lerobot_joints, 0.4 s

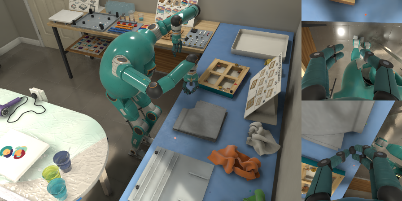R joints 104 52 -61 102 -87 100 50, 482 -95 945, -1 -1 -100, -92 -39 1, 7, tips 0 -13 145, 12 14 146, -12 7 144. L joints 123 71 -57 136 -56 97 7, 292 139 1052, 1 0 -100, -1 -100 0, 40, tips 0 29 146, 12 -28 147, -12 -28 147. Torso joints 412. Base. Camera 889 -1315 2027, -37 64 -67, 89 45 -7
{"right_j1.pos": 103.6, "right_j2.pos": 52.0, "right_j3.pos": -61.0, "right_j4.pos": 102.2, "right_j5.pos": -86.6, "right_j6.pos": 100.4, "right_j7.pos": 50.3, "right_grip.pos": 5, "right_thumb_x.pos": 0.0, "right_thumb_y.pos": -13.0, "right_thumb_z.pos": 144.9, "right_index_x.pos": 11.5, "right_index_y.pos": 14.3, "right_index_z.pos": 146.3, "right_middle_x.pos": -11.5, "right_middle_y.pos": 6.9, "right_middle_z.pos": 143.8, "left_j1.pos": 122.6, "left_j2.pos": 70.9, "left_j3.pos": -56.8, "left_j4.pos": 136.0, "left_j5.pos": -55.8, "left_j6.pos": 97.0, "left_j7.pos": 7.3, "left_grip.pos": 32, "left_thumb_x.pos": 0.0, "left_thumb_y.pos": 29.1, "left_thumb_z.pos": 145.7, "left_index_x.pos": 11.5, "left_index_y.pos": -27.9, "left_index_z.pos": 146.6, "left_middle_x.pos": -11.5, "left_middle_y.pos": -27.9, "left_middle_z.pos": 146.6, "t1.pos": 412.3, "forward.pos": 0.0, "left.pos": 0.0, "turn_left.pos": 0.0}

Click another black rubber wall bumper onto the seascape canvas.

{"right_j1.pos": 103.6, "right_j2.pos": 51.9, "right_j3.pos": -61.0, "right_j4.pos": 102.2, "right_j5.pos": -86.7, "right_j6.pos": 100.4, "right_j7.pos": 50.4, "right_grip.pos": 0, "right_thumb_x.pos": 0.0, "right_thumb_y.pos": -5.8, "right_thumb_z.pos": 142.3, "right_index_x.pos": 11.5, "right_index_y.pos": 3.4, "right_index_z.pos": 142.3, "right_middle_x.pos": -11.5, "right_middle_y.pos": 6.4, "right_middle_z.pos": 143.8, "left_j1.pos": 122.5, "left_j2.pos": 71.2, "left_j3.pos": -56.7, "left_j4.pos": 136.1, "left_j5.pos": -55.7, "left_j6.pos": 97.0, "left_j7.pos": 7.2, "left_grip.pos": 32, "left_thumb_x.pos": 0.0, "left_thumb_y.pos": 29.0, "left_thumb_z.pos": 145.7, "left_index_x.pos": 11.5, "left_index_y.pos": -27.6, "left_index_z.pos": 147.0, "left_middle_x.pos": -11.5, "left_middle_y.pos": -27.6, "left_middle_z.pos": 147.0, "t1.pos": 412.3, "forward.pos": -3.7, "left.pos": 4.7, "turn_left.pos": 1.1}
